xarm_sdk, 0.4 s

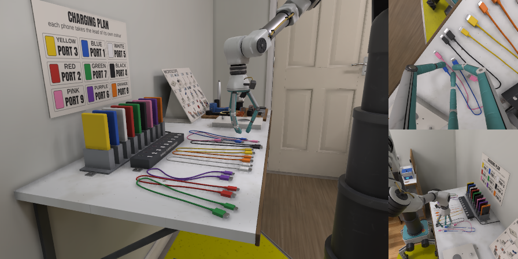R 333 -356 46, -5 0 -100, 97 22 -5, 19, tips 0 -29 200, 6 0 199, -11 6 200. Base. Camera 214 562 286, 30 -92 -25, -95 -30 -2
arm.set_servo_cartesian([333.1, -356.1, 45.8, -177.2, -0.4, 102.6])
arm.set_gripper_position(94)
arm.move_thumb(0.0, -28.7, 199.7)
arm.move_index(6.2, -0.5, 199.2)
arm.move_middle(-11.5, 6.5, 199.8)
base.move(0.0, 0.0, 0.0)

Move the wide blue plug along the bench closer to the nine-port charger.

arm.set_servo_cartesian([343.6, -356.5, 34.5, -176.4, 0.0, 82.3])
arm.move_thumb(0.0, -28.9, 199.8)
arm.move_index(6.1, -0.6, 199.3)
arm.move_middle(-11.6, 6.5, 199.9)
base.move(0.0, 0.2, 0.0)
